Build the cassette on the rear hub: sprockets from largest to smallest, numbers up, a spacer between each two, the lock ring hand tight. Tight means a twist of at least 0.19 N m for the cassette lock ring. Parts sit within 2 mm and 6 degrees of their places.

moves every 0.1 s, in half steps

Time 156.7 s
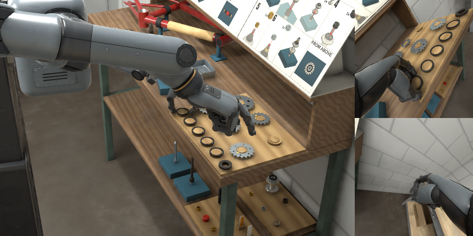C534 R523681510509600498599491489000t535577595i530610621m506540565r487538560e420603477 L503764664499600499400499502044t517484624i526424624m506423624r487460566e395698684

Li500504500m500505500
Li500504500m500505500
Li500504500m500505500
Li500504500m500505500
Li500499500m500505500
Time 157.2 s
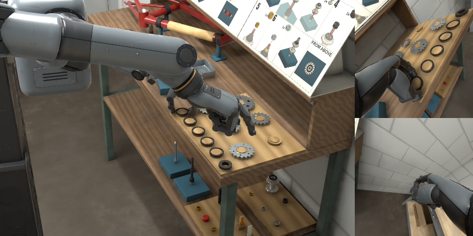C534 R523681510509600498599491489000t535577595i530610621m506540565r487538560e420603477 L504764664499600499400499502040t517486624i526429624m506430624r487460566e395698684

Lm500505500
Lt500494500i500501500m500500499
Lt500492499i500503500m500500499r500500498
Lt500494499i500502500r500500497
L502500501t500495500i500502500m500503500
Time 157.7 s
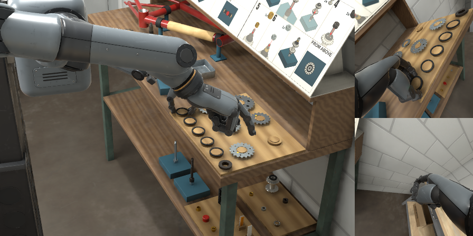C534 R523681510509600498599491489000t535577595i530610621m506540565r487538560e420603477 L504764664499600499400499502038t517484623i526429625m506430624r487460565e395698684

L502498501r500500497
L500496500i500503500m500504499
L500492500r500499498
L500490500t501494499r500499498
L500488500
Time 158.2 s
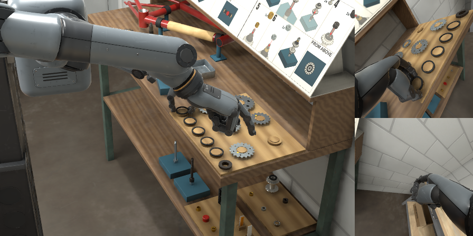C534 R523681510509600498599491489000t535577595i530610621m506540565r487538560e420603477 L504762664499600499400499502038t517485624i526430625m506431625r487459561e395698684

L500488500
L500492500
Li500503499r500500499
hold
hold
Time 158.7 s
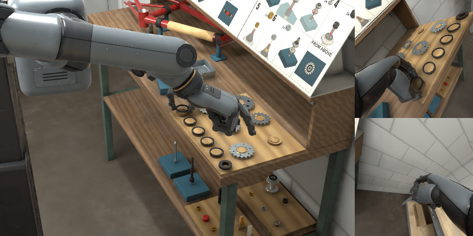C534 R523681510509600498599491489000t535577595i530610621m506540565r487538560e420603477 L504761664499600499400499502038t517484623i526430625m506431625r487459560e395698685

L500486500
L500470500t500493499r500499499
L498454504
L498440508
L495430515
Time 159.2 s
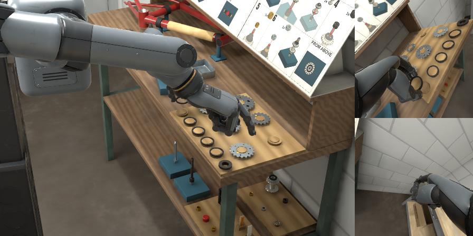C534 R523681510509600498599491489000t535577595i530610621m506540565r487538560e420603477 L504751665499600499400499502037t517484623i526430625m506431625r487458559e394695688

L492426525
L492428536
L492434545
L491444556
L489454566
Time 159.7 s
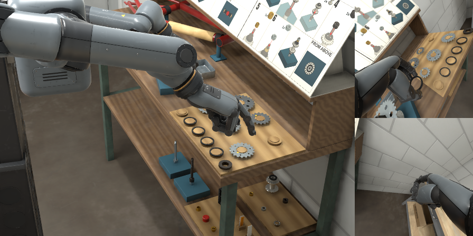C534 R523681510509600498599491489000t535577595i530610621m506540565r487538560e420603477 L502734673499600499400499502037t517484623i526430625m506431625r487458559e390684697

L484466572
L482472576
L481480577
L483486578
L485492579
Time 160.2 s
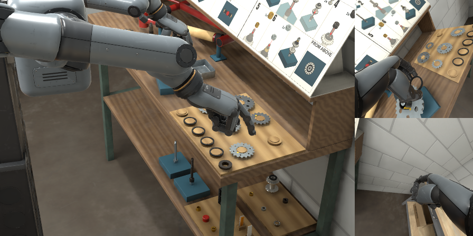C534 R523681510509600498599491489000t535577595i530610621m506540565r487538560e420603477 L497726696499600499400499502037t517484623i526430625m506431625r487458559e385671702

L485500577
L489510570
L493516557
L495524533
L497526512
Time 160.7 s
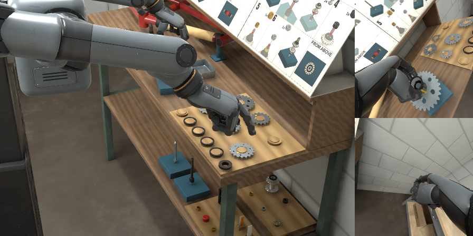C534 R523681510509600498599491489000t535577595i530610621m506540565r487538560e420603477 L495729712499600499400499502037t517484623i526430625m506431625r487458559e384668703

L499516502
L500504500
hold
hold
L498504499
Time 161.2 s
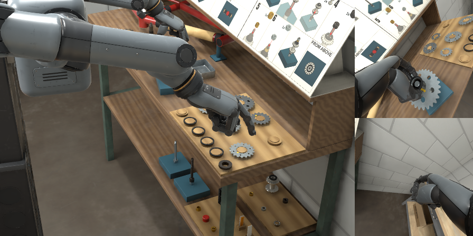C534 R523681510509600498599491489000t535577595i530610621m506540565r487538560e420603477 L495731713499600499400499502037t517484623i526430625m506431625r487458559e384669703

L498506499
L500506500
hold
L500502500
L499502502
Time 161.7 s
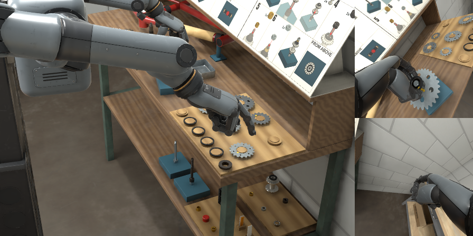C534 R523681510509600498599491489000t535577595i530610621m506540565r487538560e420603477 L494732713499600499400499502037t517484623i526430625m506431625r487458559e384669703

hold
hold
hold
L499500497
hold
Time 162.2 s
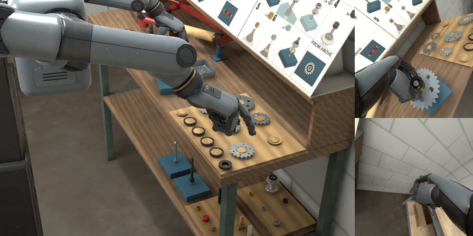C534 R523681510509600498599491489000t535577595i530610621m506540565r487538560e420603477 L494732712499600499400499502037t517484623i526429625m506431625r487458559e384669703

hold
hold
L503502499
L502502501
L501502503
hold
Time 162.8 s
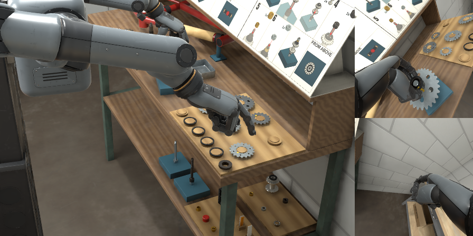C534 R523681510509600498599491489000t535577595i530610621m506540565r487538560e420603477 L495733713499600499400499502037t517484623i526430625m506431625r487458559e384669703

L500500500
hold
hold
L500504500
L498506499
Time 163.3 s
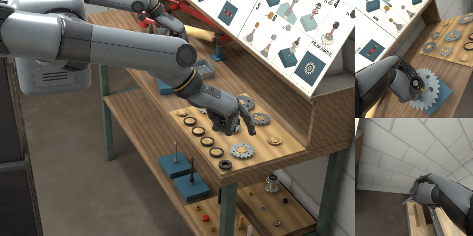C534 R523681510509600498599491489000t535577595i530610621m506540565r487538560e420603477 L495733713499600499400499502037t517484623i526430625m506431625r487458559e385670703

L498508499
L498508499
L500510500
L500510500
L500506500
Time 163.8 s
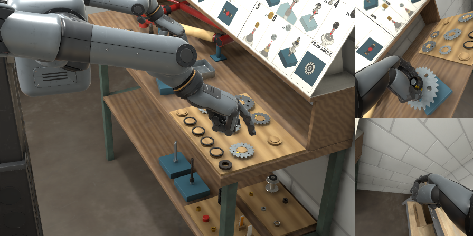C534 R523681510509600498599491489000t535577595i530610621m506540565r487538560e420603477 L494736713499600499400499502037t517484623i526429625m506431625r487458559e385671702

L500504500
hold
hold
hold
Lt501497500i500502500m500502499
Lt500499500i500501500m500501500
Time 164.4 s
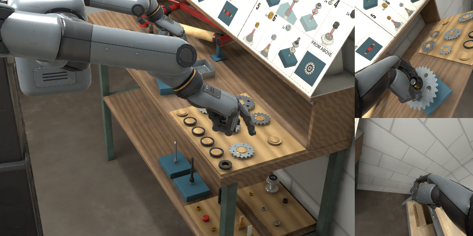C534 R523681510509600498599491489000t535577595i530610621m506540565r487538560e420603477 L494736713499600499400499502038t517485623i526429625m506431624r487458559e385671702

Lt500501500i500499500m500499500
Lt500502500i500498500m500498500
Lt500502500i500497500m500497500
Lt500503500i500497500m500497500
Lt500503500i501493500m500491500r500501503
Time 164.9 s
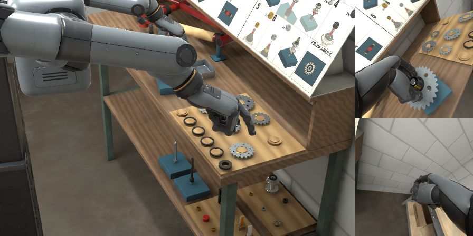C534 R523681510509600498599491489000t535577595i530610621m506540565r487538560e420603477 L494736713499600499400499502045t517488623i526426625m506427625r487458559e385671702

Lt500501500r500501505
Lt500499500r500501506
Lt500498500r500501505
L500498500t500501500i500497500m500498500
L500494500t500501500m500498500
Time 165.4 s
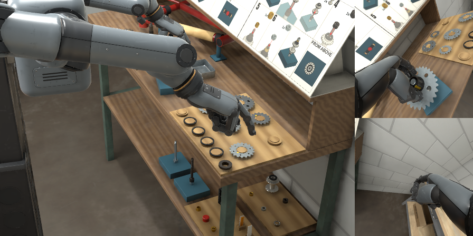C534 R523681510509600498599491489000t535577595i530610621m506540565r487538560e420603477 L494736713499600499400499502052t517488623i527419625m506419625r487460566e385671702

L500488500t500503500i500496500m500496500
L500480500
L501474498t500505500i500496500m500495500
L501468498
L501474498
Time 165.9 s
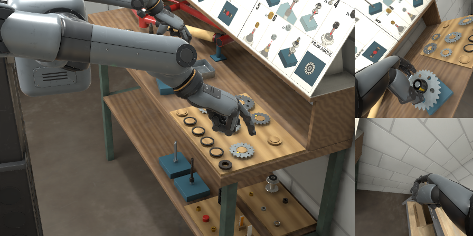C534 R523681510509600498599491489000t535577595i530610621m506540565r487538560e420603477 L495729712499600499400499502063t517493623i527414625m506413625r487460566e384668703

Li500499500
hold
hold
L510492494t500503500i500496500m500496500
L522486486500498500500t500502500i500497500m500498500
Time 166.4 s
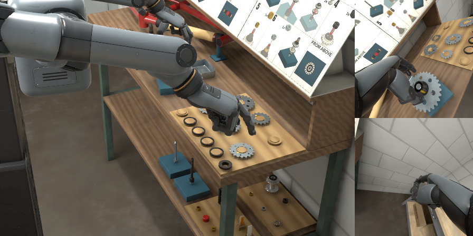C534 R523681510509600498599491489000t535577595i530610621m506540565r487538560e420603477 L496727711499600499400499502067t516495623i527412625m506411625r487460566e384668703

L540490477500496500500t500507500i501493500m500493500
L553500468500494500500t500502500i500498500m500498500
L564510459t500507500i501494500m500494500
L572518457500496500500t500503500i500498500m500498500
L574522456t500508500i501493500m500493500
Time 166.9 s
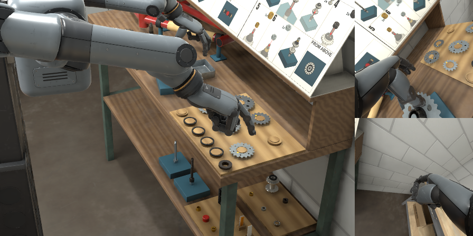C534 R523681510509600498599491489000t535577595i530610621m506540565r487538560e420603477 L512729701498600499400498498080t516502623i528405625m506405625r487460566e398676704

L573524457501496498500t501502500i500498500m500497500
L573528459501496498500t501506500i501494500m500493500
L570532460501496498500t500503500i500497500m500497500
L565540460498496499500t500506499i501494499m500493500
L563544461498496499500t500502500i500498500m500497500
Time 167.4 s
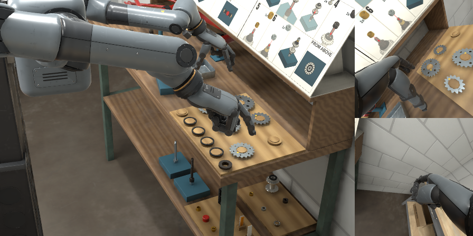C534 R523681510509600498599491489000t535577595i530610621m506540565r487538560e420603477 L530737691498600498400498495095t517509623i529398625m506398625r487460566e417687699

L562546463501496498500t500504499i500496499m500495500
L562550463501496498500
L562552467501496498500i500498499
L562550472
L551548478501498498500
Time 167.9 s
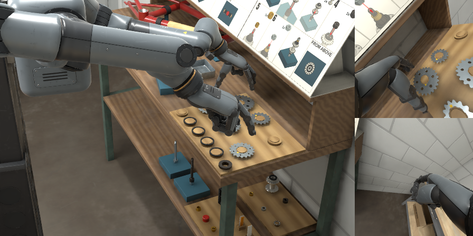C534 R523681510509600498599491489000t535577595i530610621m506540565r487538560e420603477 L548752680499600498400499491096t517513622i529394623m506393625r487460566e435695688

L537544482
L521540488
L510532494
L504518497
L502506501
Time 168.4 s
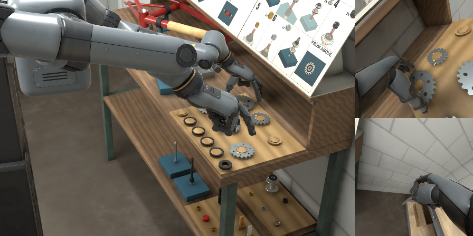C534 R523681510509600498599491489000t535577595i530610621m506540565r487538560e420603477 L553760678499600499400499491096t517513622i529394623m506393625r487460566e441697682

hold
hold
L498502499
L498504499
L500508500
L500510500
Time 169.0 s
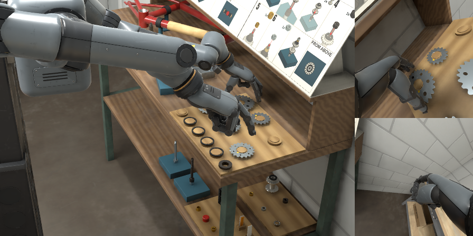C534 R523681510509600498599491489000t535577595i530610621m506540565r487538560e420603477 L553761678499600499400499491096t517513622i529394623m506393625r487460566e441697682

L500510500
L502512501
L501510503
L499508502
L497508501
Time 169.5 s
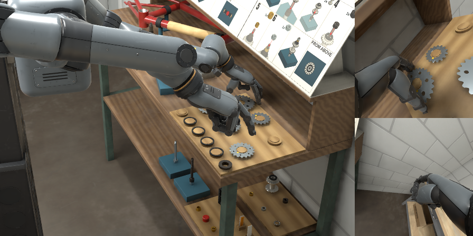C534 R523681510509600498599491489000t535577595i530610621m506540565r487538560e420603477 L553764678499600499400499491096t517513622i529394623m506393625r487460566e442698681

hold
L500502500
hold
Lt501499500
hold
Li499508501m500503499
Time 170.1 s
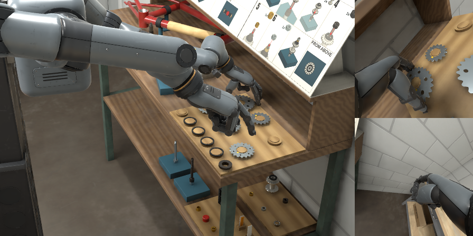C534 R523681510509600498599491489000t535577595i530610621m506540565r487538560e420603477 L553764678499600499400499491096t517513622i529394623m506393625r487460566e442698680

Li499510501m500505499
Li499508501m500505500
Li500502501m500506501
Lm500506501
hold
L497502501500500500500t499490502i500503500m500502500
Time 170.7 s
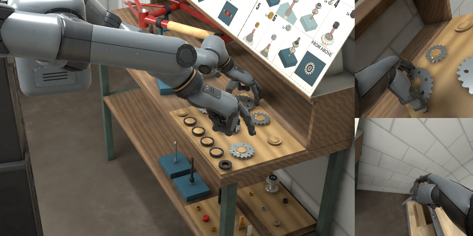C534 R523681510509600498599491489000t535577595i530610621m506540565r487538560e420603477 L553764678500600499400500491096t517513622i528401625m506398625r487460566e442698680

Lt499486504i500505501m500503501r500500498
Lt500485503i500506501m500505500r500500497
Lt501487503i499507502
Lt501489502i499508501m500507500r500500497
L500498500r500500497
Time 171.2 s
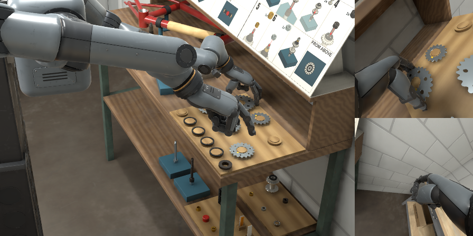C534 R523681510509600498599491489000t535577595i530610621m506540565r487538560e420603477 L553764678500600499400500491095t517510623i528400624m506397624r487460562e442698680

L499496502
Lm500507501r500500497
L497494501
hold
L500494500r500499498
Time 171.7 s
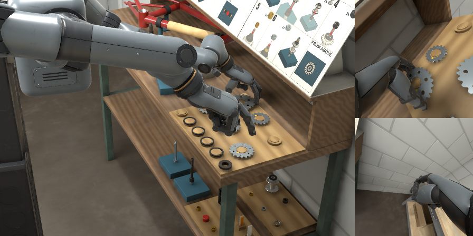C534 R523681510509600498599491489000t535577595i530610621m506540565r487538560e420603477 L553763678500600499400500491092t517509623i528401624m506400625r487460559e441698681

Li499508502m500502500
Lt500491501i500504501m500502500
Lr500499499
Li500502500
L503502499t500495500i500502500m500501500r500499499
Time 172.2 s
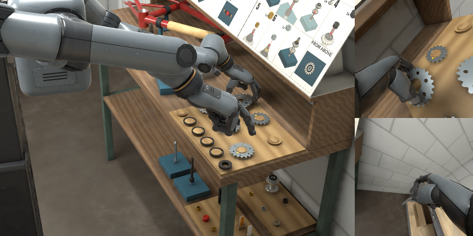C534 R523681510509600498599491489000t535577595i530610621m506540565r487538560e420603477 L553763678500600499400499491076t517498625i528407625m506404625r487458557e441698681

L504502497i500503500m500501500
L504502497t500496500m500502500
L505502498t500495500i500503500
Lm500502500
L503502499i500502500
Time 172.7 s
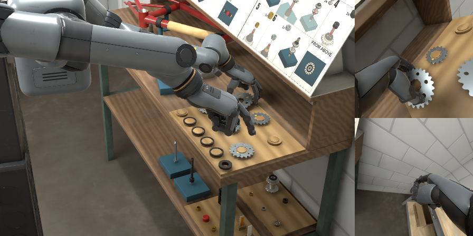C534 R523681510509600498599491489000t535577595i530610621m506540565r487538560e420603477 L553763678499600499400499491070t516496624i527411625m506407625r486457556e442698681

L504504500t500499500i500499500m500500499r500501502
L509504500t500503500i500496500m500499500r500501505
L511504501t501510500i501488500m500492500r500500507
L513502502t501504500i501494500m500497500r500500507
L511502501t501508499i501494499m500494500r500501505
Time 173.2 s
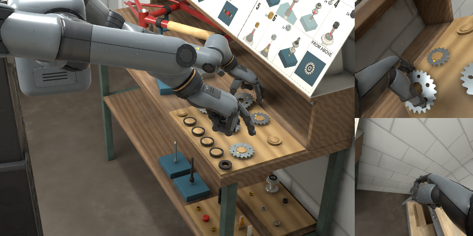C534 R523681510509600498599491489000t535577595i530610621m506540565r487538560e420603477 L556763678499600499400499491087t517505624i528402626m506402625r487458564e445697680

L507500499t501511497i501492498m500491500r500502503
L504496500t501511497r500501502
L502494501t501508497
L500492500t500503499
L497492501t500498501
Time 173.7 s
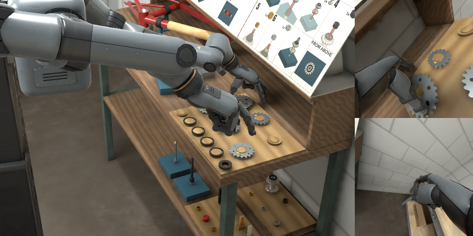C534 R523681510509600498599491489000t535577595i530610621m506540565r487538560e420603477 L557762677500600499400500491096t517517620i529394623m506393625r487460567e445697680

L490494502t499496502
L484496501
L482498500
L484498501
L490500502
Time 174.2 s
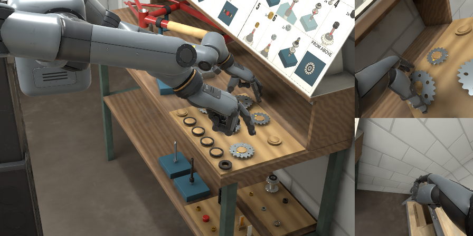C534 R523681510509600498599491489000t535577595i530610621m506540565r487538560e420603477 L553761678500600499400500491096t517513622i529394623m506393625r487460567e441697681

L497500501
hold
hold
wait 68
L500498500498494499500
L499494502498488499500
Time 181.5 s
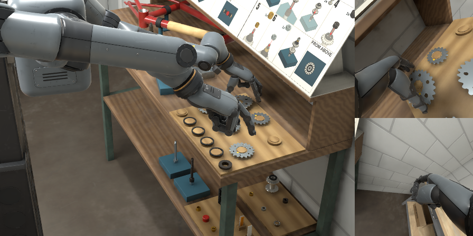C534 R523681510509600498599491489000t535577595i530610621m506540565r487538560e420603477 L553761678500600498401500489096t517513622i529394623m506393625r487460567e441698681

L497494501498482499500
L497494501498476499500
L497496501498472499500
L498496499496470498500
L497498501496468498500e500512482
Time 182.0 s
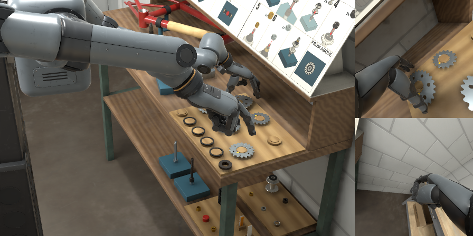C534 R523681510509600498599491489000t535577595i530610621m506540565r487538560e420603477 L552759678502600496406500467096t517513622i529394623m506393625r487460567e440701677

L497498501496468498500
L497500501497468496500
L497500501499468497500
L496500500498468499500
L496500498496468498500
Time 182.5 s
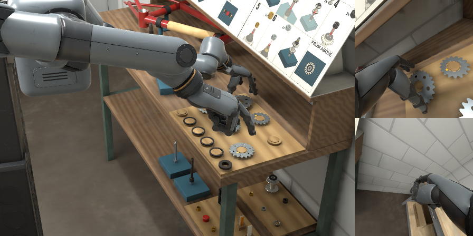C534 R523681510509600498599491489000t535577595i530610621m506540565r487538560e420603477 L552759678505600494419501442096t517513622i529394623m506393625r487460567e440704671

L498500499499468497500
L498502499499468497500
L498502499497468496500
L497502501499468497500
L497502501499468497500
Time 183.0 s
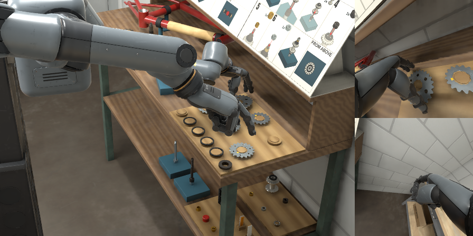C534 R523681510509600498599491489000t535577595i530610621m506540565r487538560e420603477 L551759678510599494443501418096t517513622i529394623m506393625r487460567e442706664

L497504501499470497500
L497504501499472497500
L498506499499476497500
L497504501501482498500
L498502499501488498500
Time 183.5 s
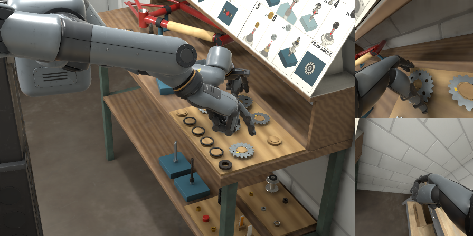C534 R523681510509600498599491489000t535577595i530610621m506540565r487538560e420603477 L551761678514599496464501407096t517513622i529394623m506393625r487460567e445706659

hold
L500500500500498500500
hold
hold
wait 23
L500502500
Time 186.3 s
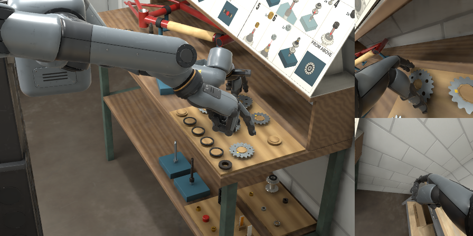C534 R523681510509600498599491489000t535577595i530610621m506540565r487538560e420603477 L551761678514599496467501406096t517513622i529394623m506393625r487460567e446706658

L500504500
L500506500
L499506502
L499508502
L497510501
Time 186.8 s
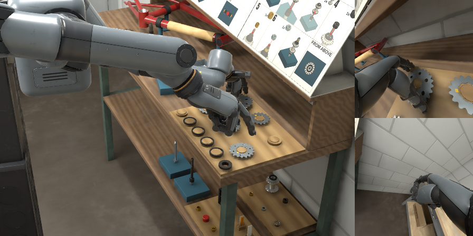C534 R523681510509600498599491489000t535577595i530610621m506540565r487538560e420603477 L551763679514599496467501406096t517513622i529394623m506393625r487460567e446706658

L500510500
L500508500
L500504500
L500506500
hold
